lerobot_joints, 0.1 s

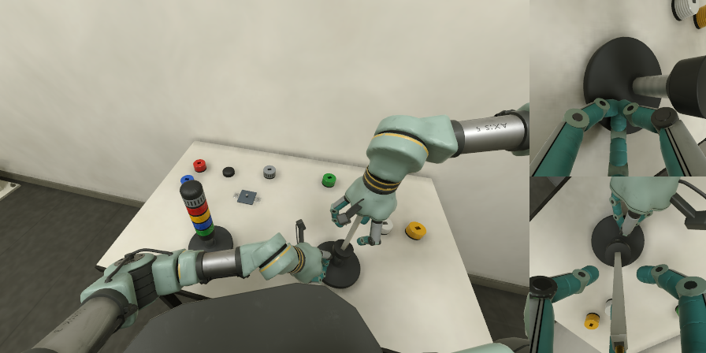R joints 113 60 -119 137 -116 90 -131, 345 -271 942, 1 0 -100, 100 -3 1, 49, tips 0 -32 147, 28 16 146, -28 16 147. L joints 47 4 -87 104 -165 71 0, 335 -219 774, 13 -64 -76, 15 -74 65, 0, tips 0 6 146, 5 -2 146, -5 -2 146. Torso joints 355. Base. Head -10 45. Camera 104 -16 1392, 69 -12 -71, -18 -98 0
{"right_j1.pos": 113.4, "right_j2.pos": 59.8, "right_j3.pos": -119.2, "right_j4.pos": 136.6, "right_j5.pos": -115.5, "right_j6.pos": 90.4, "right_j7.pos": -131.3, "right_grip.pos": 34, "right_thumb_x.pos": 0.0, "right_thumb_y.pos": -32.4, "right_thumb_z.pos": 146.8, "right_index_x.pos": 27.8, "right_index_y.pos": 16.4, "right_index_z.pos": 146.4, "right_middle_x.pos": -28.1, "right_middle_y.pos": 16.1, "right_middle_z.pos": 146.7, "left_j1.pos": 47.1, "left_j2.pos": 3.8, "left_j3.pos": -87.3, "left_j4.pos": 104.4, "left_j5.pos": -164.5, "left_j6.pos": 71.0, "left_j7.pos": 0.0, "left_grip.pos": 0, "left_thumb_x.pos": 0.0, "left_thumb_y.pos": 6.3, "left_thumb_z.pos": 146.0, "left_index_x.pos": 4.6, "left_index_y.pos": -1.7, "left_index_z.pos": 146.3, "left_middle_x.pos": -5.1, "left_middle_y.pos": -1.8, "left_middle_z.pos": 146.1, "t1.pos": 355.0, "forward.pos": 0.0, "left.pos": 0.0, "turn_left.pos": 0.0, "pan.pos": -10.1, "tilt.pos": 45.1}

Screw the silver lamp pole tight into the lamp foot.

{"right_j1.pos": 113.9, "right_j2.pos": 60.3, "right_j3.pos": -119.9, "right_j4.pos": 135.7, "right_j5.pos": -115.2, "right_j6.pos": 90.1, "right_j7.pos": -136.7, "right_grip.pos": 35, "right_thumb_x.pos": 0.0, "right_thumb_y.pos": -32.5, "right_thumb_z.pos": 146.8, "right_index_x.pos": 27.8, "right_index_y.pos": 16.5, "right_index_z.pos": 146.4, "right_middle_x.pos": -27.7, "right_middle_y.pos": 16.6, "right_middle_z.pos": 146.4, "left_j1.pos": 46.9, "left_j2.pos": 3.7, "left_j3.pos": -87.5, "left_j4.pos": 103.7, "left_j5.pos": -164.4, "left_j6.pos": 70.8, "left_j7.pos": -0.1, "left_grip.pos": 35, "left_thumb_x.pos": 0.0, "left_thumb_y.pos": -24.5, "left_thumb_z.pos": 122.3, "left_index_x.pos": -32.9, "left_index_y.pos": 19.0, "left_index_z.pos": 106.4, "left_middle_x.pos": 32.3, "left_middle_y.pos": 18.8, "left_middle_z.pos": 106.7, "t1.pos": 354.8, "forward.pos": 0.2, "left.pos": 0.0, "turn_left.pos": 0.0, "pan.pos": -10.0, "tilt.pos": 45.1}
